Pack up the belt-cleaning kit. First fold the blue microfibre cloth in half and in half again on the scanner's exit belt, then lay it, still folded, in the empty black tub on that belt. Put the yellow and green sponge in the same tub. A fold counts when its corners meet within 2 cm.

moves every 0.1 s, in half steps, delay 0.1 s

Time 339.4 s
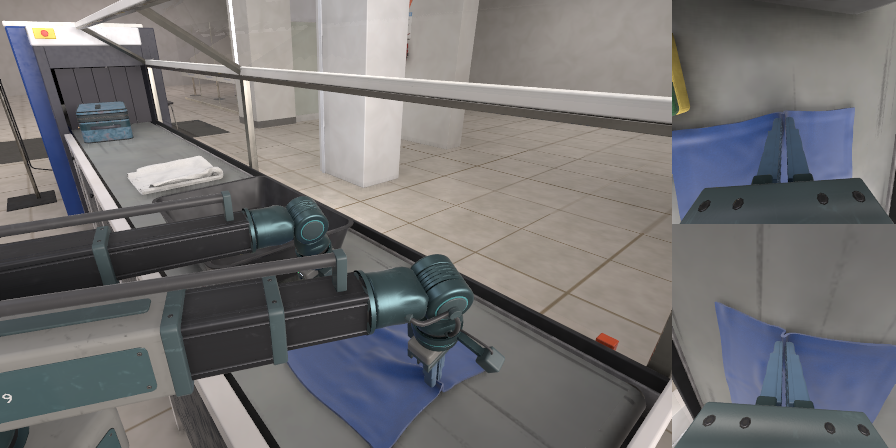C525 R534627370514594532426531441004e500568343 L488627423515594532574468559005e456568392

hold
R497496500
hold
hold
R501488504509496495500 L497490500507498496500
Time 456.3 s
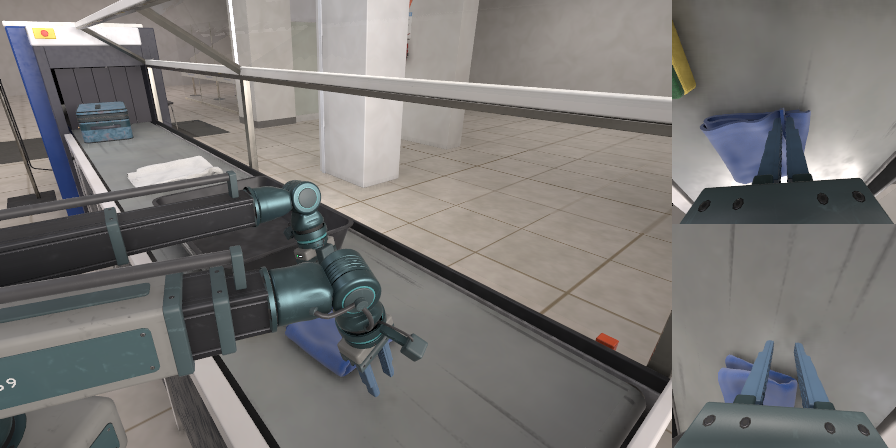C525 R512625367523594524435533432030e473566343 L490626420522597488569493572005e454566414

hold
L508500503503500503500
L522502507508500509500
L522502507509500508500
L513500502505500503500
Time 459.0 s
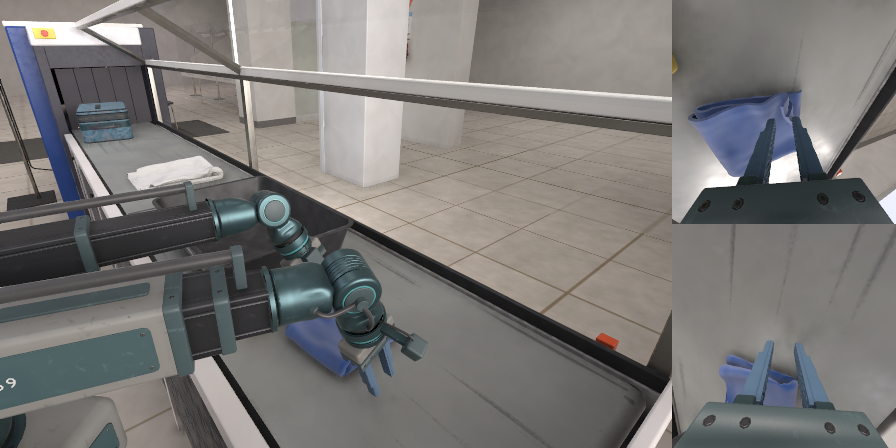C525 R512625367523594524435533432030e474566343 L492621415547588505561463570024e441566399

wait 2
L517496519500500500536
L535496536
L535496536
L523496523
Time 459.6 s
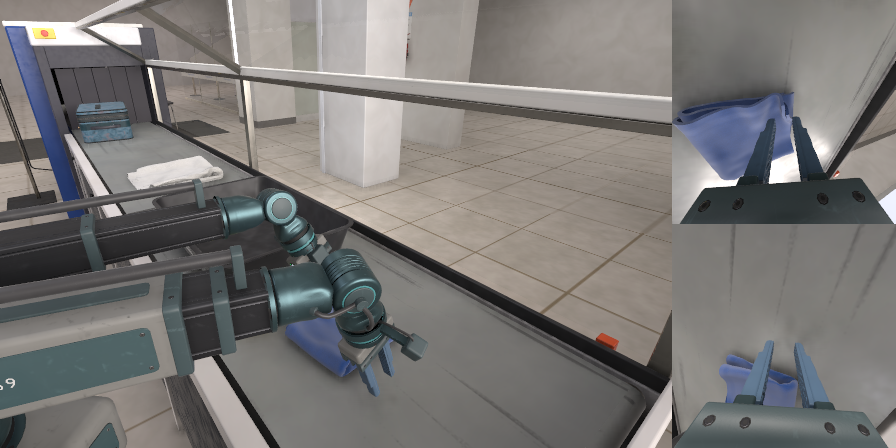C525 R512625367523594524435533432030e474566343 L496621419547588505561463570024e445566403

L511496512
hold
hold
hold
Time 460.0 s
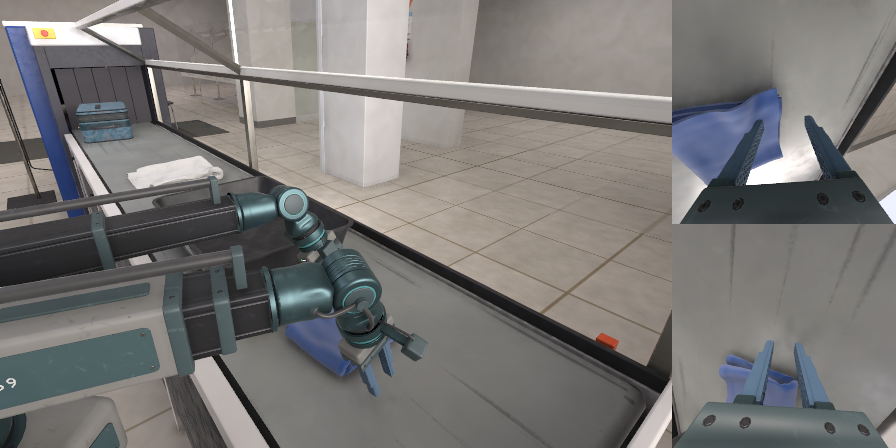C525 R512625367523594524435533432030e473566343 L500621422547588505561463570060e448566406

hold
hold
L494496500508512501492
L491498502515526502500
L490498504517532504500
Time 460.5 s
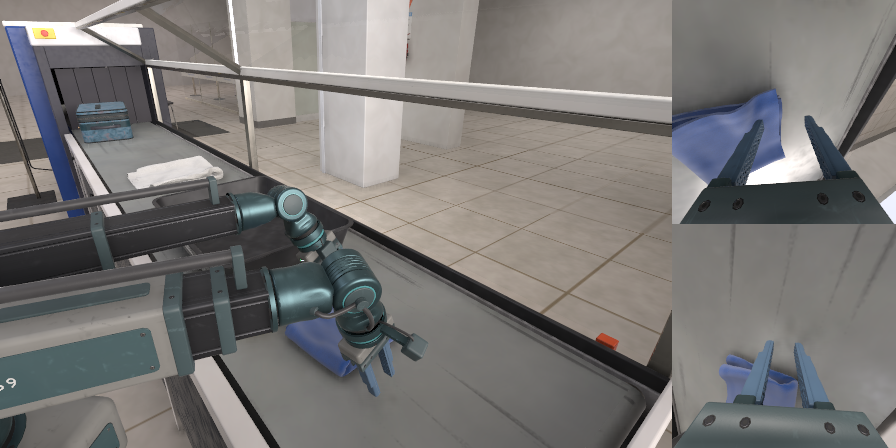C525 R512625367523594524435533432030e474566343 L499621422547588505566461565060e448566406

L491500505517532504500
L491500502517532504500
L491500502517532504492
L490500504515532505500
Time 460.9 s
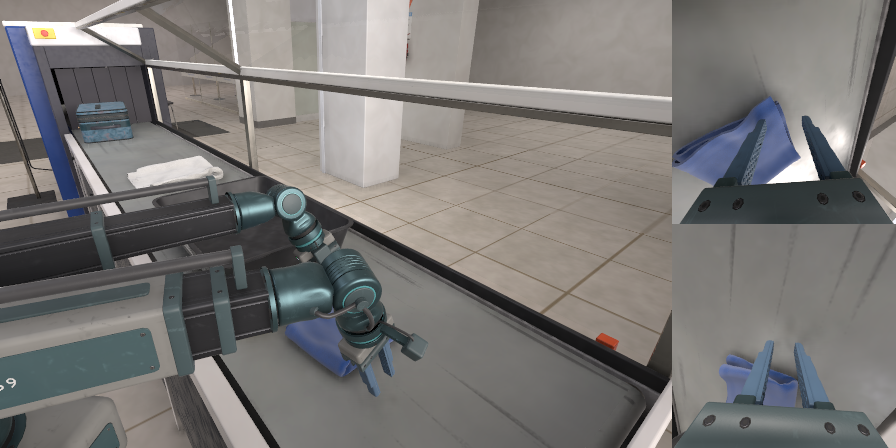C525 R512625367523594524435533432030e474566343 L497622423546589505580457542045e447566407

L490500504515532505492
L491500502515534505500
L491500502515534505494
L490500504515532505500
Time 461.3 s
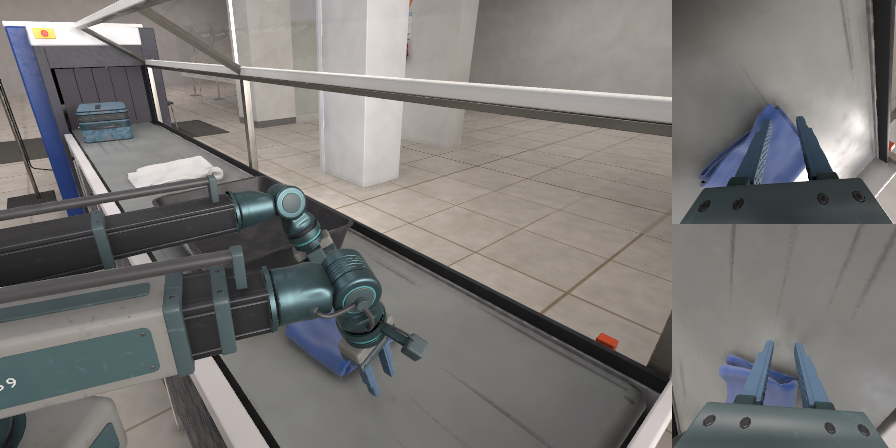C525 R512625367523594524435533432030e474566343 L496622424543590504589457516030e447566408

L490500504515532505500
L491500502515532505500
L491500502514532507500
L489502502512532508500
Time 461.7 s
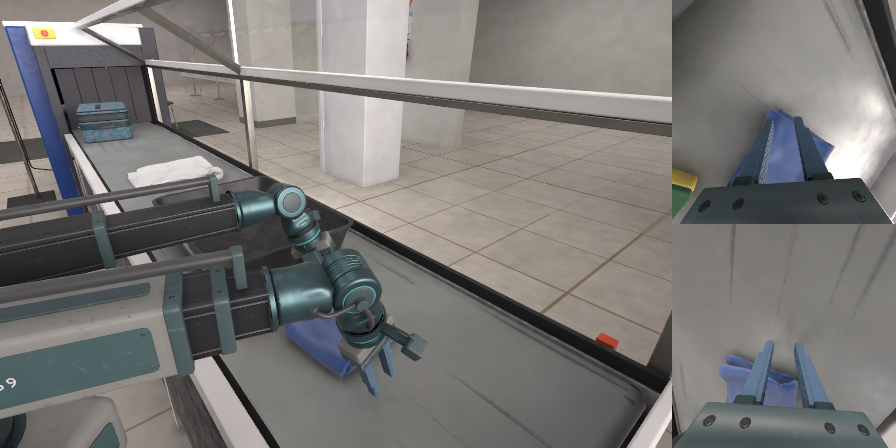C525 R512625367523594524435533432030e474566343 L494623425540591504591460489030e447566409

L490504504514532509500
L489506502513532512500
L489506502512532513500
L489508502512530516500
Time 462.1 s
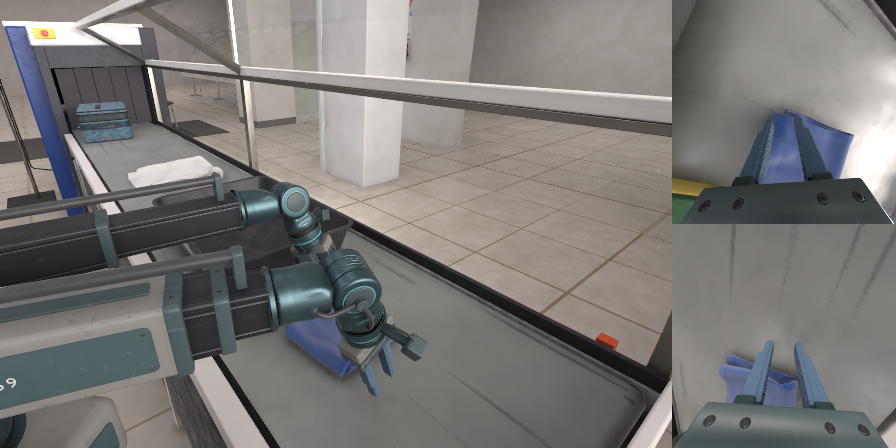C525 R512625367523594524435533432030e474566343 L492625426534594504588470464030e449566410

L491508502510528520500
L493510501507520526500
L494510500505510530500
L497506500504504526500
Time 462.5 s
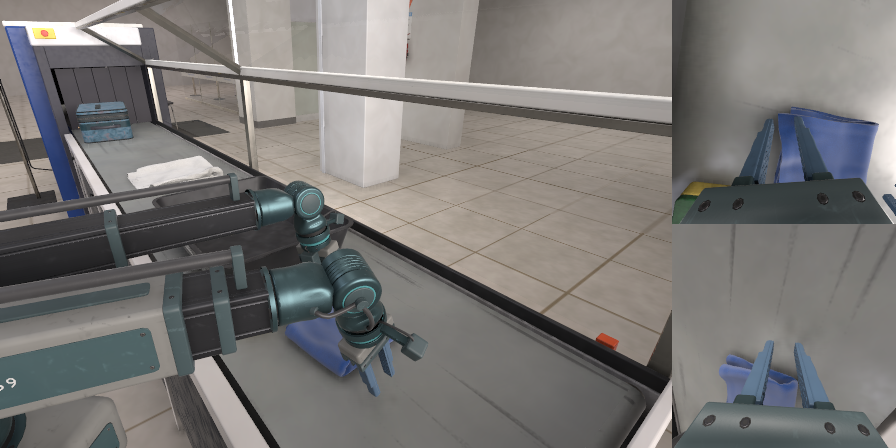C525 R512625367523594524435533432030e474566343 L491627426518598505584487447030e456566410

L497502500502500520500
hold
hold
hold
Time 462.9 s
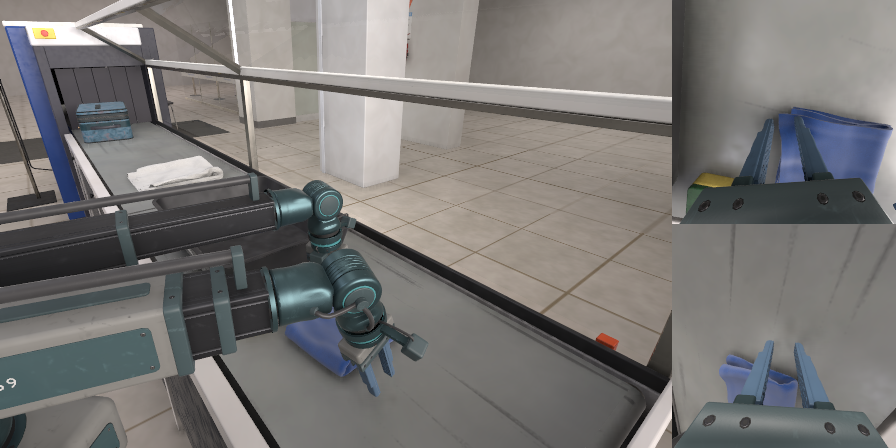C525 R512625367523594524435533432030e473565343 L490628426507600506584498446030e464565410

L499496499500500500492
hold
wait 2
L499496499500500500492
hold
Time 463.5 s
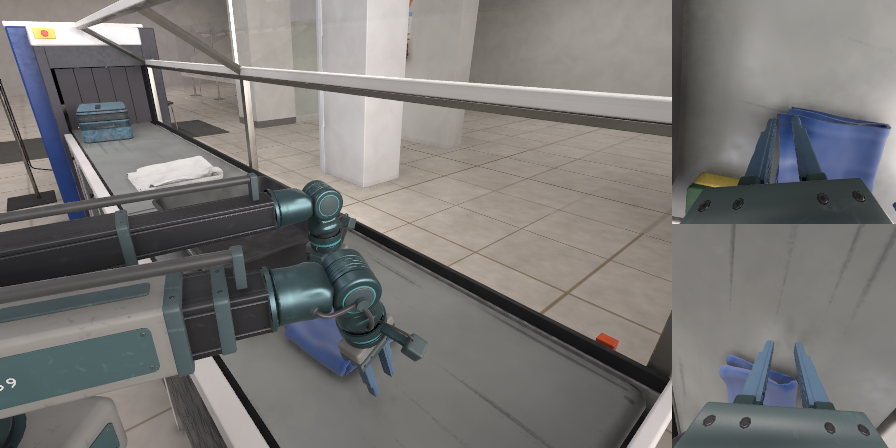C525 R512625367523594524435533432030e473566343 L490628426507600506584497446016e464566410

L499496501501500501493
hold
L497496500500500500497
hold
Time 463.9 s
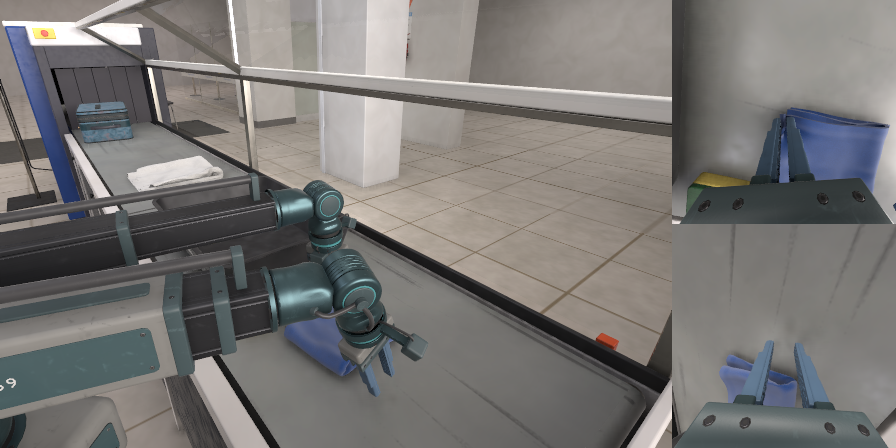C525 R512625367523594524435533432030e473566343 L491628426506600506584498446003e465566410

L499496499500500500497
hold
hold
L503496497
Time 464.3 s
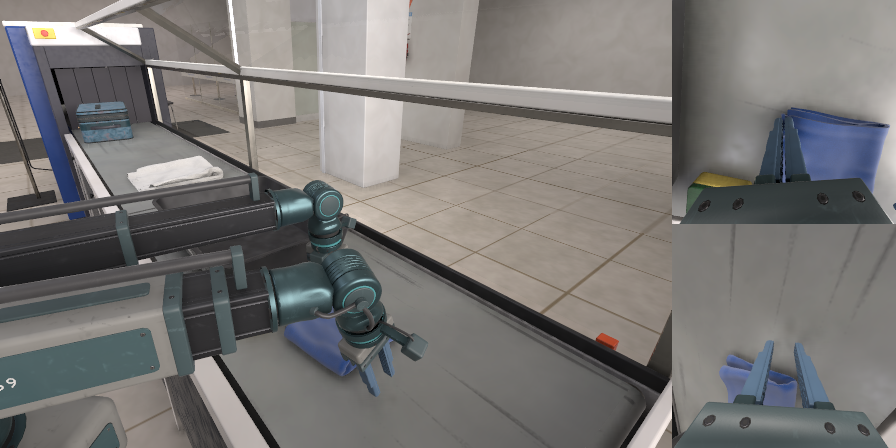C525 R512625367523594524435533432030e473566343 L490628426506600506584498446002e464566410

L504496496
L506496495
L506496495
L506496495
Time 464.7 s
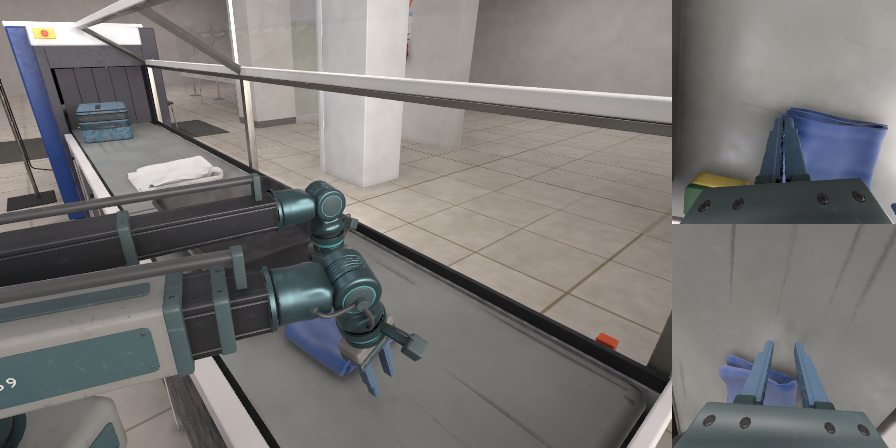C525 R512625367523594524435533432030e474566343 L492628426506600506584498446002e466566409

hold
L500496497
hold
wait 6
L500494497507500493500
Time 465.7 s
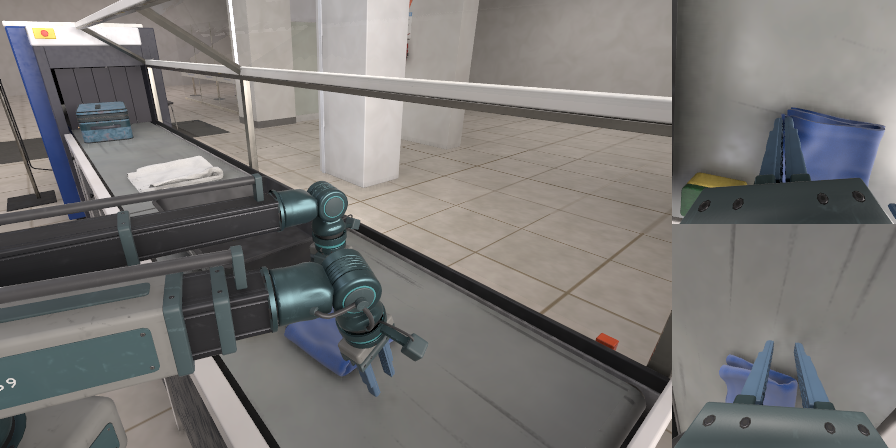C525 R512625367523594524435533432030e474566343 L492628425506600506584498446002e466566409

L502490493514500485500
L505490485514500485500
L510492481509500492500
L512494484
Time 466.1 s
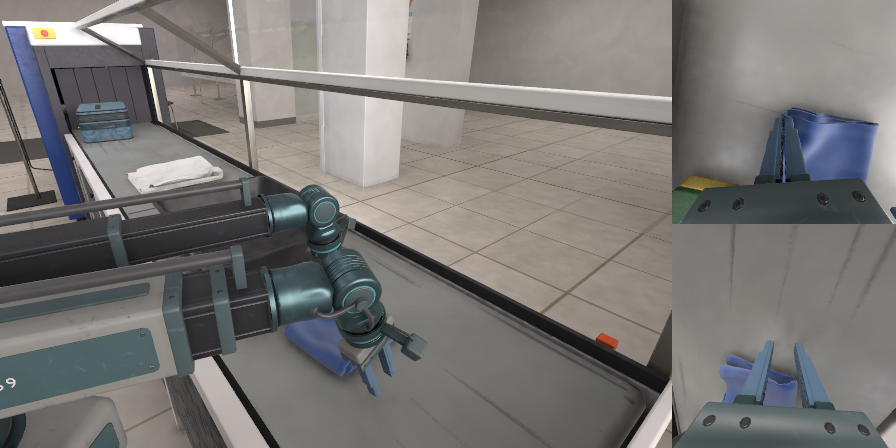C525 R512625367523594524435533432030e473566343 L493627423514598514584496446002e462566404

L509496489
L503496495
hold
L499496499
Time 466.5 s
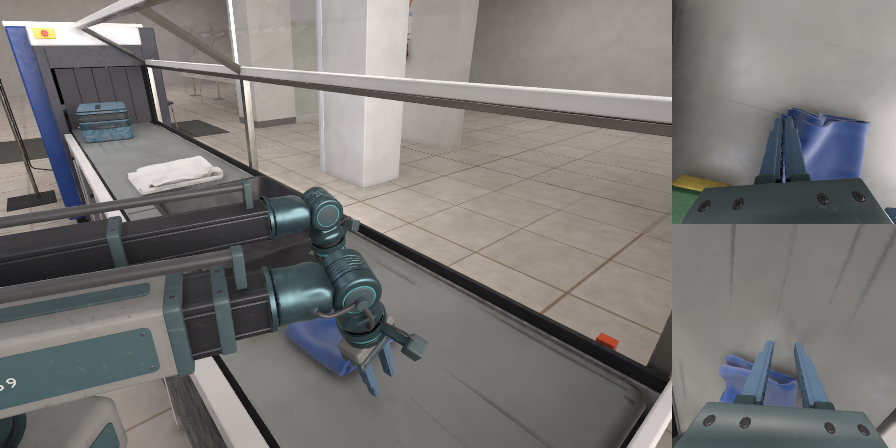C525 R512625367523594524435533432030e473566343 L495627421514598515584496446002e464566400

hold
L497496500
L488496511
L482496522500500497500
L482494522502502493500
L486490515502502487500
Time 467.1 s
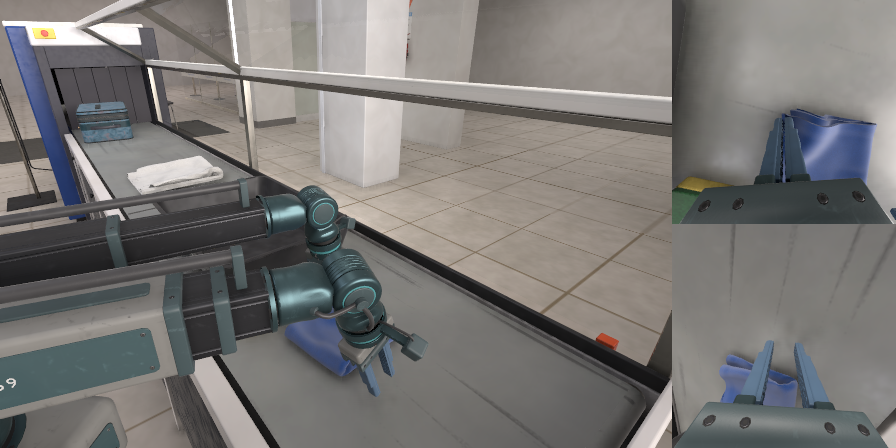C525 R512625367523594524435533432030e473566343 L493627424516598515584495446002e462566402

L494486505503502479500
L497480500503502473500
L499480496503500476500
L499484496503500482500
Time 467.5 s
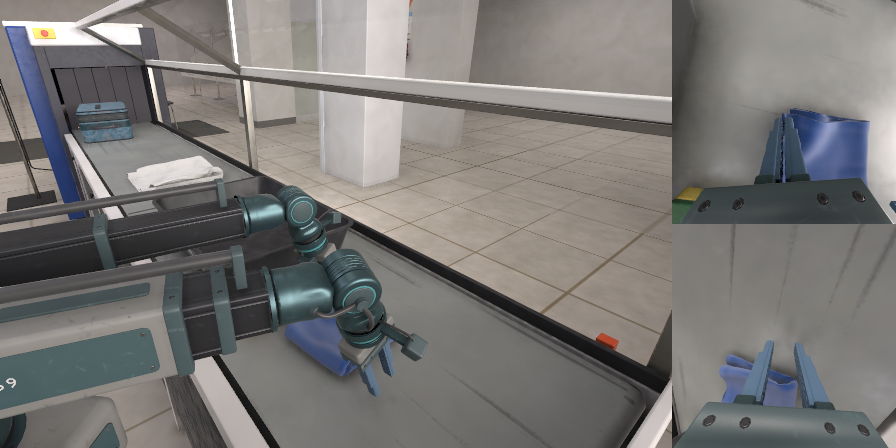C525 R512625367523594524435533432030e473566343 L492625425531594516582483445002e452566403

L500488497
hold
hold
L496504504497500508500
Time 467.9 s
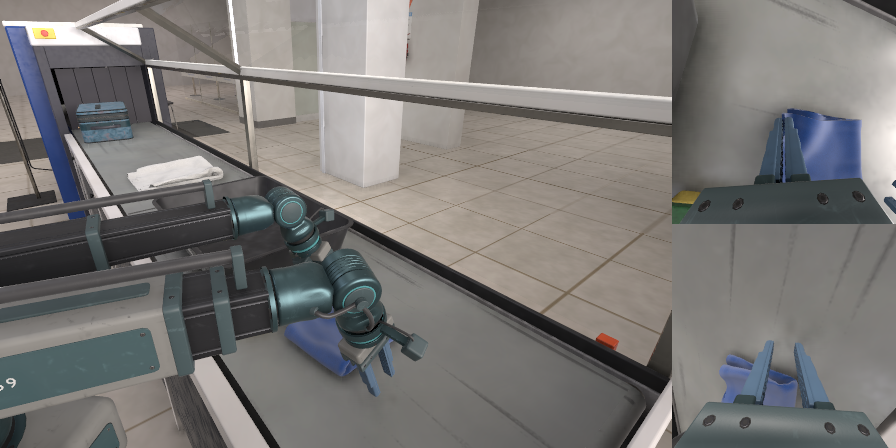C525 R512625367523594524435533432030e474566343 L492623425536592517580479444002e448566402

L491512508495500518500
L492512509496500522500
L493510507499498523500
L494504502500498518500
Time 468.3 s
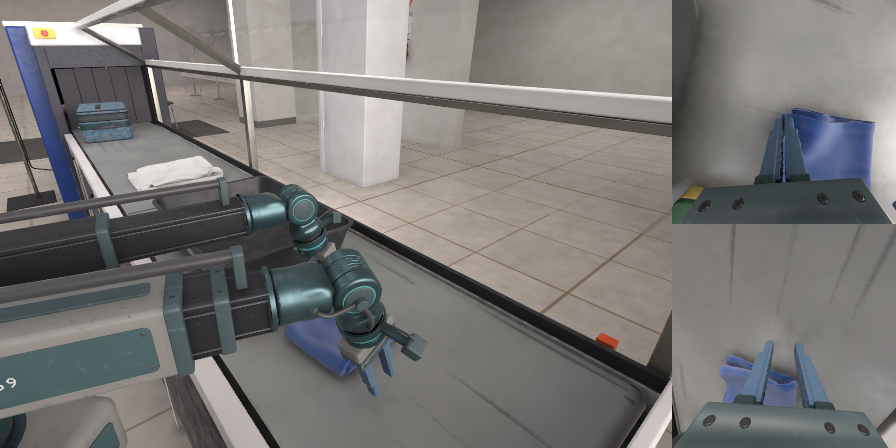C525 R512625367523594524435533432030e474566343 L491626427524596515583487445002e453566404

L496502501503498513500
hold
L497498500500500503500
hold
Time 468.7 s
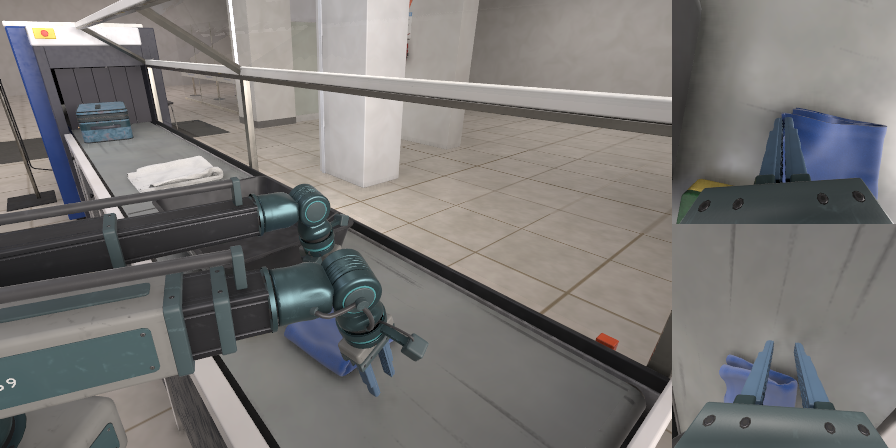C525 R512625367523594524435533432030e473566343 L491627427516597516584495446002e458566404

hold
L499496499501500499528
hold
hold
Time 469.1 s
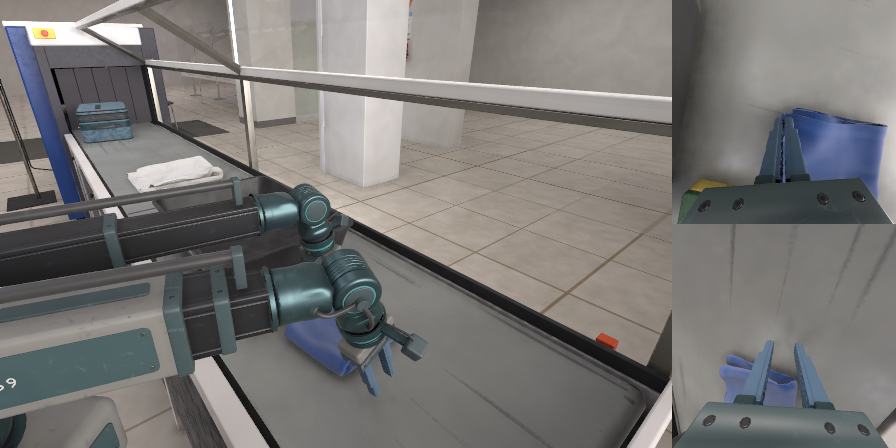C525 R512625367523594524435533432030e473566343 L491627427516597516584495446002e458566405

hold
hold
hold
hold
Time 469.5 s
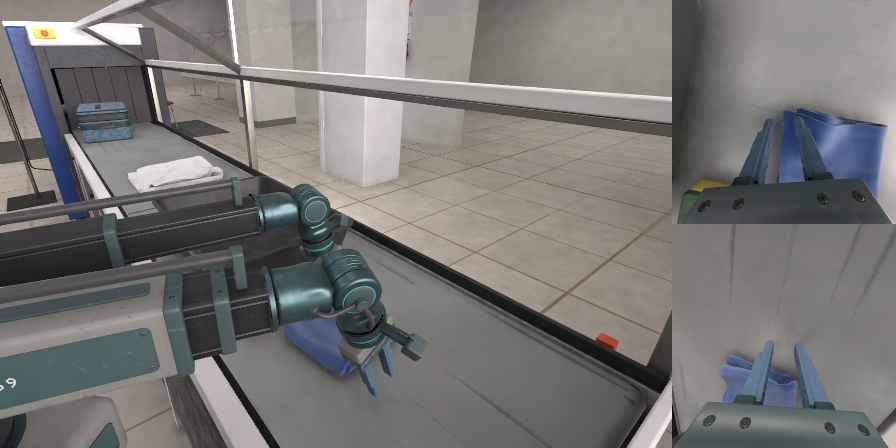C525 R512625367523594524435533432030e473566343 L491627427516597516584495446030e458566404

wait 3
L496492501501500492500
L496488504501502483500
L493484504501502477500
L494484502503502479500
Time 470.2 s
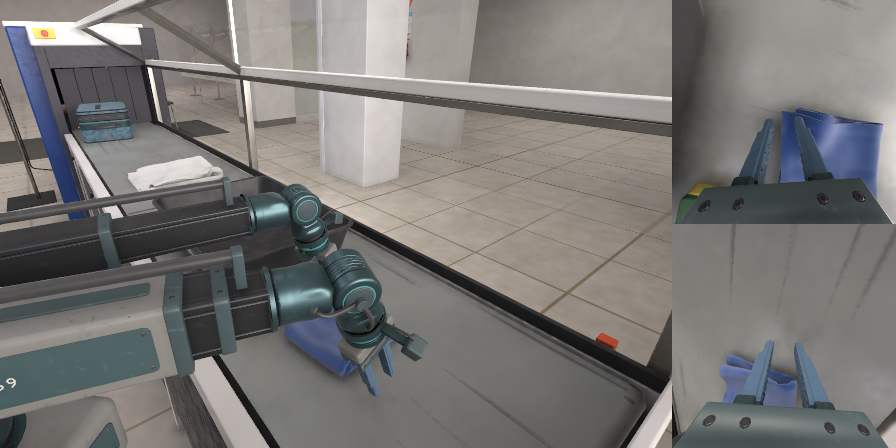C525 R512625367523594524435533432030e473566343 L490626428524596516583489445030e454566405

L496488501502500487500
L500494500500500494500
L500496500
hold
